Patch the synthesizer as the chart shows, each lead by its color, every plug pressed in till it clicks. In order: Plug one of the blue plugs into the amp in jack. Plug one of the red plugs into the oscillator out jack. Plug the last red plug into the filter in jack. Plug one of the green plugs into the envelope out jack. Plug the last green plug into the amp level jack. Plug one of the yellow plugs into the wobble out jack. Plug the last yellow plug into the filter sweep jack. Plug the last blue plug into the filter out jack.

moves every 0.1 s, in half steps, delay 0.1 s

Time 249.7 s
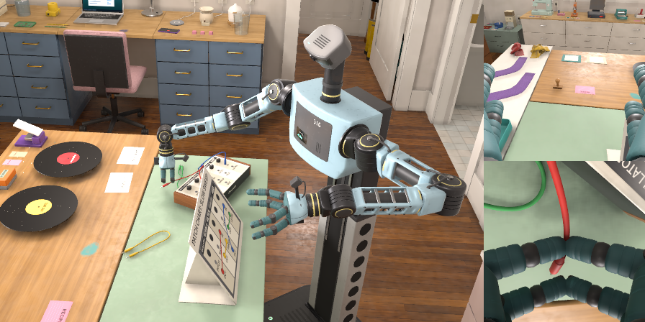C532 R433828719507598479511478403000t519495610i519507610m481506609r481496609e505754735 L515706523401514496496499600112t519566631i519434631m481434631r481566631e645706544

R502490501t500510492i500485488r500513489e498494495 L503490499e498492499
R503476499i500485487r500513488e498480495 L503476499e498478499
R503458499t500510491i500484486m500486488r500514487e498462495 L502458501e498460499
R503442499t500511491e500448500 L503442502e498446499
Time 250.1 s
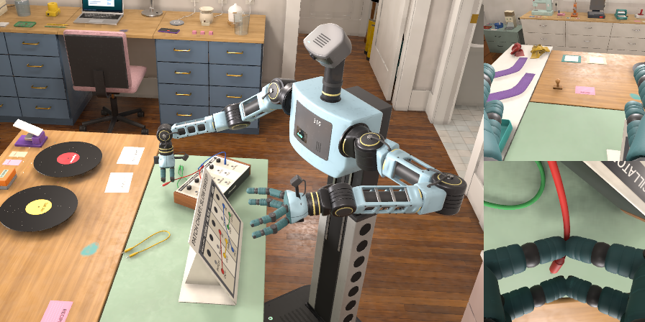C532 R433826719507597479511478403000t519495610i519507610m481506609r481496609e505752735 L515704523401514496496499600112t519566631i519434631m481434631r481566631e645704544

R502430501m500485487e501440503 L503430502e498442499
R502428501i500484486e500438504 L503428502e498440499
R502432501e499440502 L503432502e497442498
R502438501e498442499 L502438501e498442499
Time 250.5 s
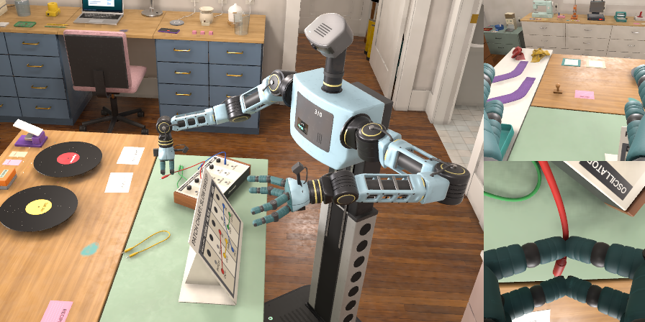C532 R433815719507598479511478403000t519495609i519507610m481506609r481496609e506743736 L515693523401514496496499600112t519566631i519434631m481434631r481566631e645695544

R502442501e498442499 L502442501e498444499
R502442501e499442497 L502444501e498444499
R502442501e499440497 L502442501e498442499
R502444501e498440495 L503444502e498440499
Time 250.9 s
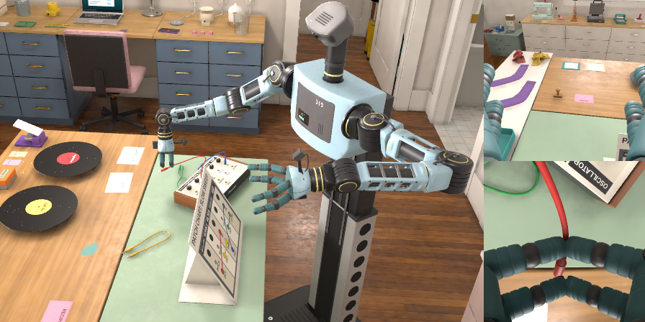C532 R433807719507598479511478403000t519495609i519507610m481506609r481496609e506734736 L515685523401514496496499600112t519566631i519434631m481434631r481566631e644686544

R502454501e496444491 L503454502e500442500
L503470502
hold
R503494499
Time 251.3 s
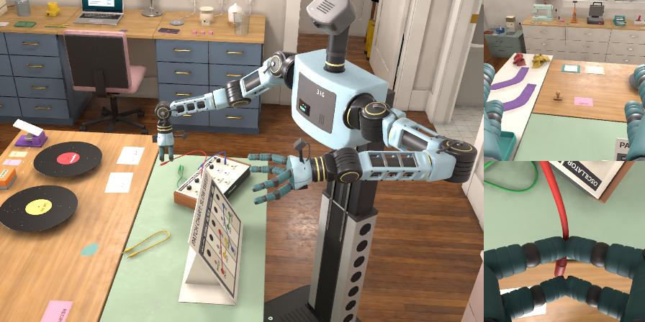C532 R433801719507597479511478403000t519495609i519507610m481506609r481496609e505727735 L515679523401514496496499600112t519566631i519434631m481434631r481566631e645679544

hold
hold
hold
Re497492505
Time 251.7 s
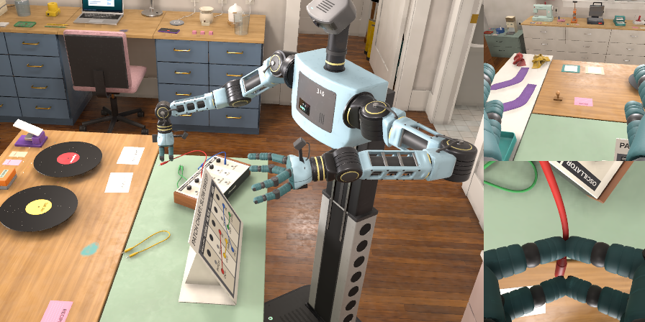C532 R433801719507598479511478403000t519495609i519507610m481506609r481496609e505727735 L515679523401514496496499600112t519566631i519434631m481434631r481566631e645679544

Re490478517
Re484462528
Re480452532
R503498504500500500500e479448530
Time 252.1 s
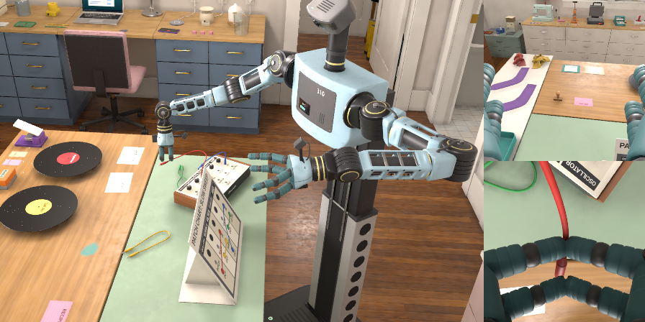C532 R433801719507598479511479403000t519495609i519507610m481506609r481496609e504723738 L515679523401514496496499600112t519566631i519434631m481434631r481566631e645679544

Re477448524
Re476448519
Re476450514
Re476452510
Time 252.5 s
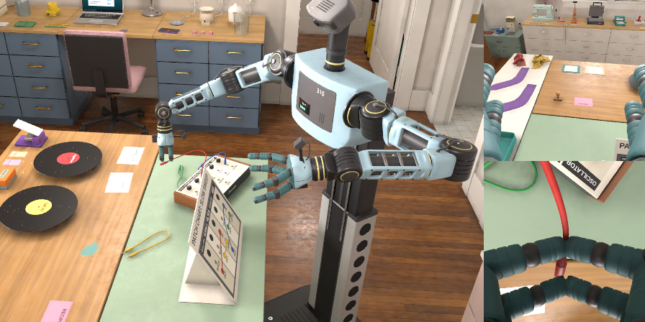C532 R433801719507598480511479403000t519495609i519507610m481506609r481496609e500715742 L515679523401514496496499600112t519566631i519434631m481434631r481566631e645679544

Re477456505
Re477458501
Re476460498
Re478462495
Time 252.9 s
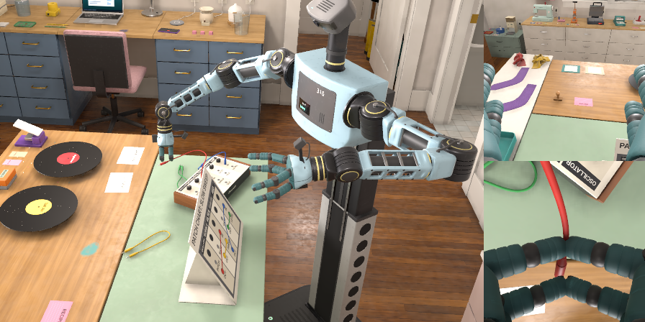C532 R433801719507598479511479403000t519495609i519507610m481506609r481496609e497708742 L515679523401514496496499600112t519566631i519434631m481434631r481566631e645679544

hold
hold
hold
hold
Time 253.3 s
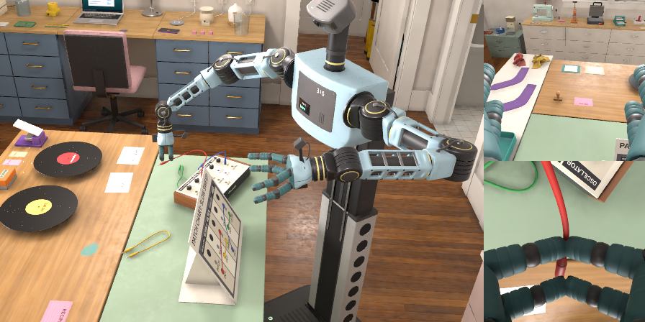C532 R433801719507598479511479403000t519495609i519507610m481506609r481496609e495705742 L515679523401514496496499600112t519566631i519434631m481434631r481566631e645679544

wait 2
R504496500497504498500
R508492502490510497500
R511486504482520492500
R513480505475526491500
